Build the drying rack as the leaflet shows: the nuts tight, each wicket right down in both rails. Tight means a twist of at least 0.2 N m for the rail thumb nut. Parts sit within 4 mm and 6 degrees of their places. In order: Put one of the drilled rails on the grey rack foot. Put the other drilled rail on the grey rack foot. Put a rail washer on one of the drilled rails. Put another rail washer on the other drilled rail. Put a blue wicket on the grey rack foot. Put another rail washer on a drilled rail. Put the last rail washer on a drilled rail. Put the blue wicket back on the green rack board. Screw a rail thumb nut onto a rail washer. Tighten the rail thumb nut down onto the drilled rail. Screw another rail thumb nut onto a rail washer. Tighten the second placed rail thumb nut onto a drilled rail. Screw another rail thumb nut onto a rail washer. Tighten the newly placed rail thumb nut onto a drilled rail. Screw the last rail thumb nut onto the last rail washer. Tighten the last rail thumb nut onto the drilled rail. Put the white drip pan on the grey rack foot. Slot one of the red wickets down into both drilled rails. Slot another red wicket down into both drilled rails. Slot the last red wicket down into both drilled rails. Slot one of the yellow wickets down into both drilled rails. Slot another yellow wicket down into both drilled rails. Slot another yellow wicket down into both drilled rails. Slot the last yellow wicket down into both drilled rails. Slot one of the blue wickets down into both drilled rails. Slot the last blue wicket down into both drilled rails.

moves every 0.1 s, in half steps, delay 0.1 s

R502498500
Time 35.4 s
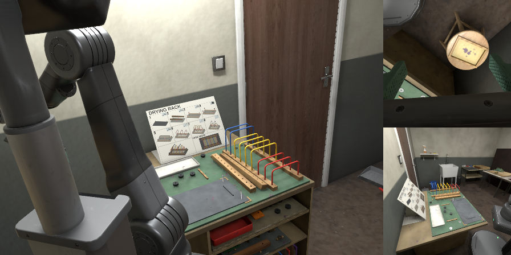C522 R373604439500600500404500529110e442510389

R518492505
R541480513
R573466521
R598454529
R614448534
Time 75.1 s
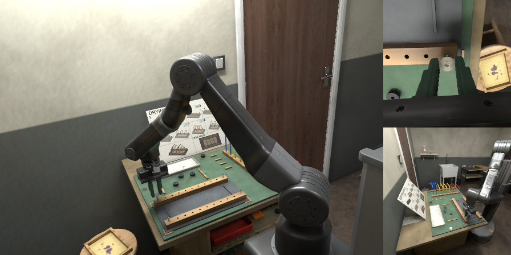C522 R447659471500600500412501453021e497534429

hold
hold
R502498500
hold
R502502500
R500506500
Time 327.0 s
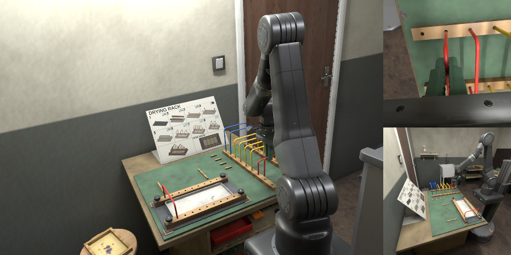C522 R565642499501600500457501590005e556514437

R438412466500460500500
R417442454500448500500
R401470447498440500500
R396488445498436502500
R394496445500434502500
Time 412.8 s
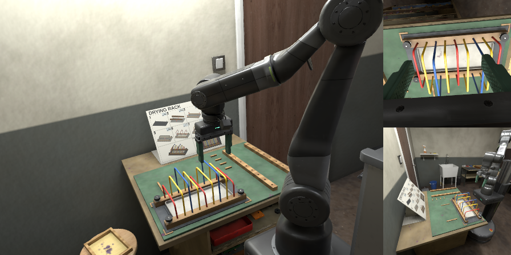C522 R507607444498600507409501458090e574507390

hold
R498500500
hold
R500500502
hold
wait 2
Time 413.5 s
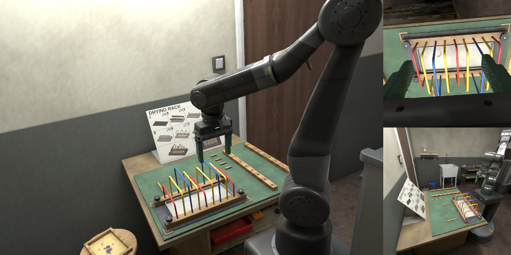C522 R506607444498600507409501458090e574507390

hold
hold
hold
hold
hold
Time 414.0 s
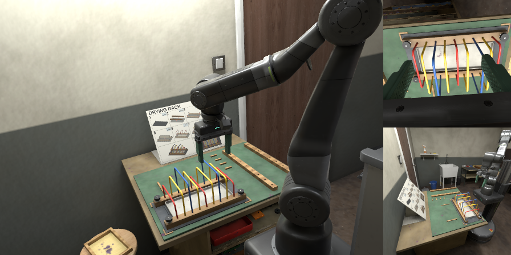C522 R506607444498600507409501458090e574507390

done
